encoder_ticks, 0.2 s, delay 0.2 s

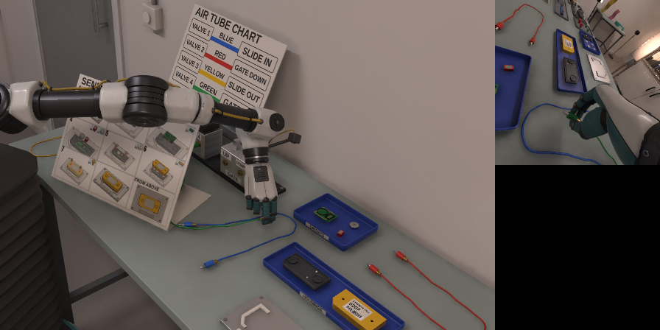R joints -40 108 50 -85 78 -64, 268 -739 915, 2 -2 -100, -82 -57 0, 7, tips 15 34 124, 23 57 125, 6 56 125, -10 40 59, -21 40 53. Torso joints 305. Base. Camera -880 -1174 1858, 77 33 -54, 41 -91 4
1591,3277,2614,1080,2940,1317,7,15,34,124,23,57,125,6,56,125,-10,40,59,-21,40,53,305,0,0,2048

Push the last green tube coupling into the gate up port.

1603,3275,2615,1071,2949,1314,0,17,52,117,21,48,122,5,49,121,-10,41,56,-21,41,52,305,0,0,2048
